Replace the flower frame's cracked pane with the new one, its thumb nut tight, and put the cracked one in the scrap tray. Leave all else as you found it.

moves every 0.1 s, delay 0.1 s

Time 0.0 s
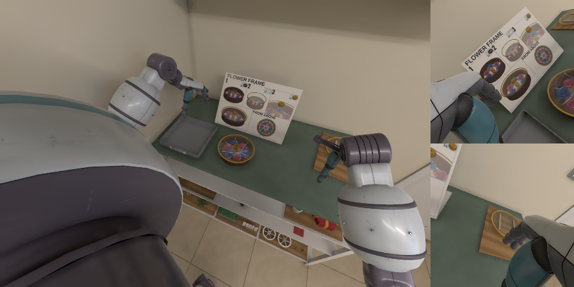C549 R610640339500600500574500568119t521486652i530630654m506630655e594638219 L475628420500600499427500432119t521513652i530370654m506370654e394624324 E547549

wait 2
R501499500
R504498499500499499500e507496497
R508498498500498499500e512493494
R511497496500497499500e516491491
R513496495500496498500e519489489
R516494494500496498500e523486488
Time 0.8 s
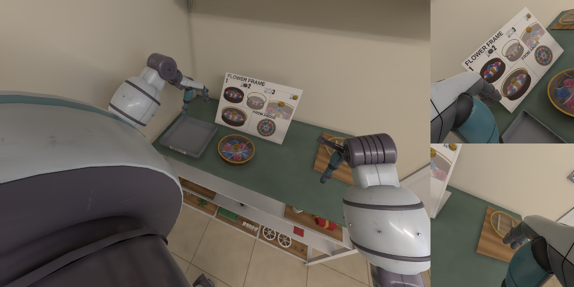C549 R613639339501600499572500570119t521486652i530630654m506630655e599635217 L475628420500600499427500432119t521513652i530370654m506370654e394624324 E547549

R518493493500496498500e526483485
R521492491500495498500e529480483
R523490489500494498500e530477480
R525491486499495499500e531475478
R527489484499495499500e532471476
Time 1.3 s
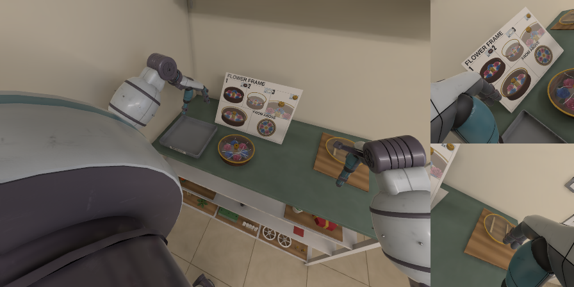C549 R622635334506600499565497576119t521486652i530630654m506630655e613626209 L475628420500600499427500432119t521513652i530370654m506370654e394624324 E547549

R529488482499495499500e532469473
R530486480499496499500e531466471
R530486477499496500500e529465469
R530485475499497501500e526464467
R530485473499497501500e524463466
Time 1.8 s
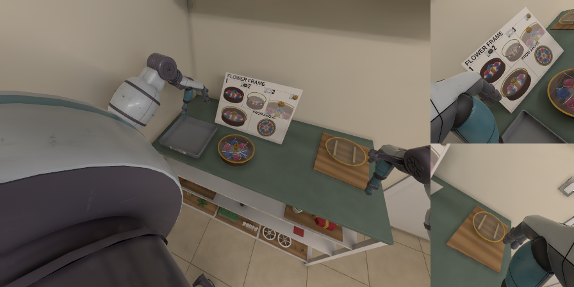C549 R637629325509600498559497581119t521486652i530630654m506630655e629609195 L475627420501600499427500432119t521513652i530370654m506370654e394624324 E547549

R530482472500498501500e521462465
R529483470500499502500e518463464
R527482470e515463465
R526482470500500503500e512465466
R524482470e508467467
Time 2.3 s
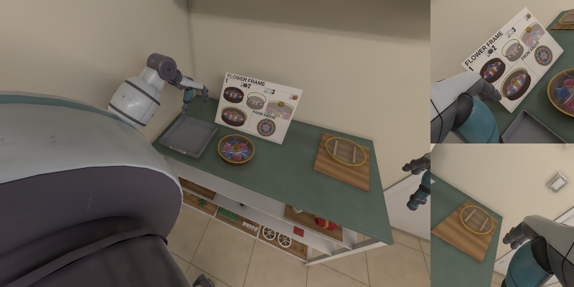C549 R653620310508600497556498583119t521486652i530630654m506630655e640590177 L475627420501600499427500432119t521513652i530370654m506370654e393624324 E547549

R522482471500501503500e506470468
R519484472501501503500e504472470
R517485475501501503500e502476472
R515485477501502502500e500478476
R512487480501502502500e499481479
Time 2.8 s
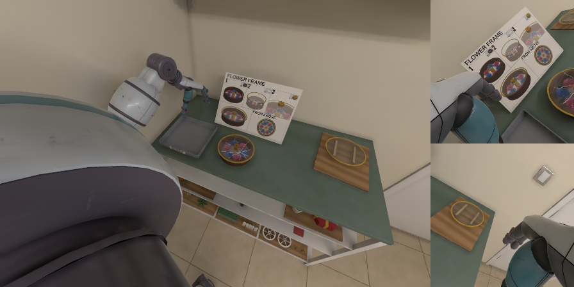C549 R663611295503600498557500582119t521486652i530630654m506630655e642574160 L475627420500600499427500432119t521513652i530370654m506370654e393624324 E547549

R510491483501501502500e499485482
R508493486501501502500e499489486
R506493490e499491490
R503495495
R501498498
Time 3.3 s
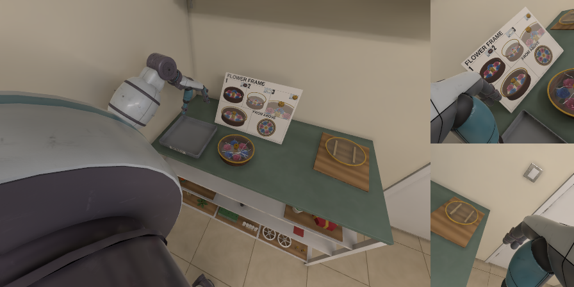C549 R668606286500600500559500581119t521486652i530630654m506630655e642566151 L475627420501600499427500432119t521513652i530370654m506370654e393623324 E547549

R500501499
hold
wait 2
Ri499500500m500497500
Ri497500500m500476497
Ri494500500m501442479
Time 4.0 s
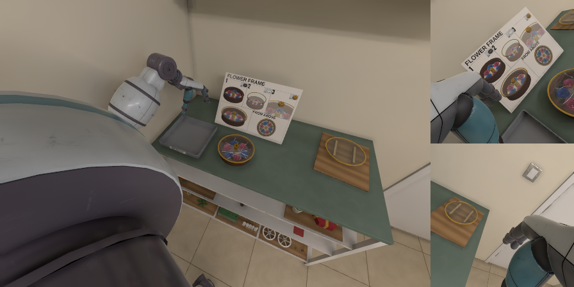C549 R668605286500600500559500581119t521486652i530630654m506630654e642566151 L475627420500600499427500432119t521513652i530370654m506370654e393624324 E547549

Ri493500499m502432450
Rm502452445
Rm502481461
hold
Rm500499495
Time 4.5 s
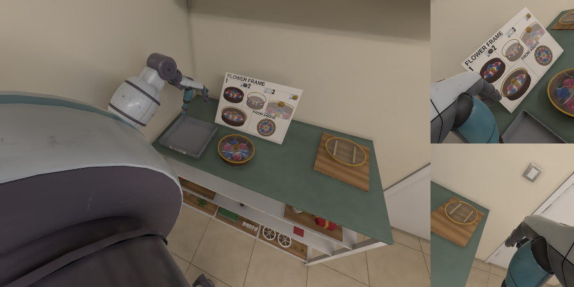C549 R668605286500600500559500581084t521486652i522626654m508555598e642566151 L475627420500600499427500432119t521513652i530370654m506370654e393624324 E547549

Rm500500498
hold
L503502499500501500500
L506504498499502500500
L510507497498503499500
L514509496498505499500e509505502
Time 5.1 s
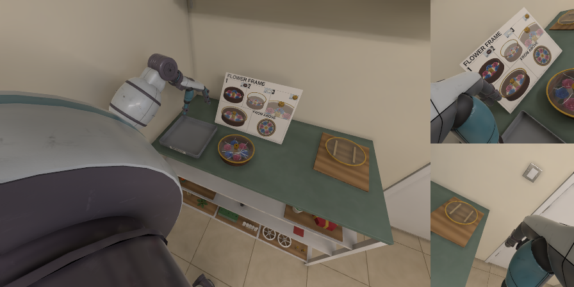C549 R668605286500600500559500581083t521486652i522626654m508554593e642566151 L476628419500600499426500433119t521513652i530370654m506370654e394624325 E547549

L519512494498506499500e512507502
L523513493497507499500e514507504
L527515491496509499500e515507505
L531516489496510498500e517508505
L535517487496511497500e519509505
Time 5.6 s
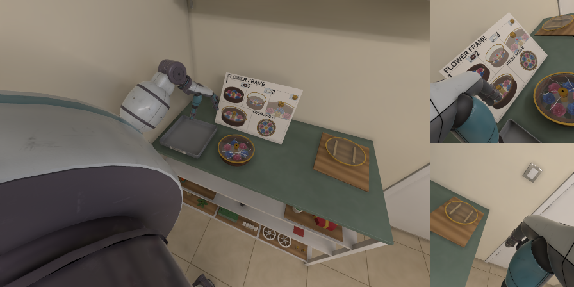C549 R669606286500600500559500581083t521486652i522626654m508554593e642566151 L487635416502600494418498442119t521513652i530370654m506370654e400627327 E547549

L539518485496513497500e522509506
L543518483496514497500e524509507
L547517481496515497500e527509507
L550518477496516496500
L553515475496518495500
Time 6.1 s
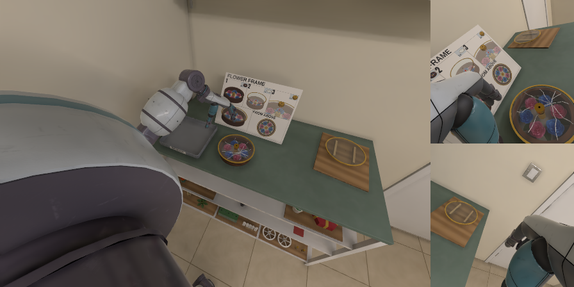C549 R668606286500600500559500581083t521486652i522626654m508554593e642566151 L508644407504599486407498464119t521513652i530370654m506370654e412631330 E547549

L556515472496519495500
L558512470497519495500
L560510467497520495500
L561508465497521494500e539502512
L561505462498522494500e539500513
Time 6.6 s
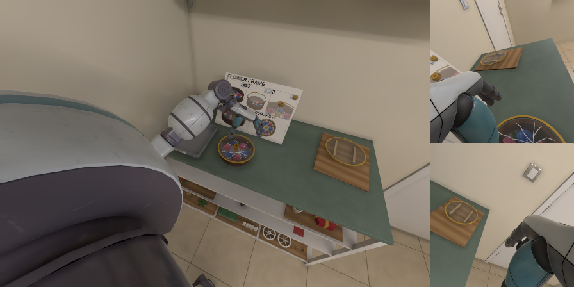C549 R669606286500600500559500581083t521486652i522626654m508554593e642566151 L538651392505597478400505498119t521514652i530370654m506370654e431634336 E547549

L560503460499523494500e541498512
L560501458499523493500e543496511
L559499456499523493500e544494512
L556498455499523493500e544492512
L553497454500524493500e545490511
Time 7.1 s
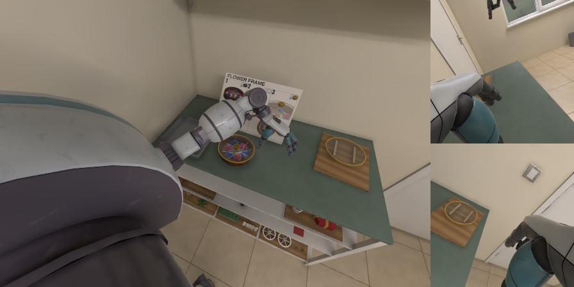C549 R669605286500600500559500581083t521486652i522626654m508554593e642566151 L571652370505596474409515539119t521514652i530370654m506370654e453632343 E547549

L551494455500524493500e546486511
L547494455501523494500e545484511
L543494456501522495500e544482510
L539493458502522495500e543479509
L536493460502522495500e542477508
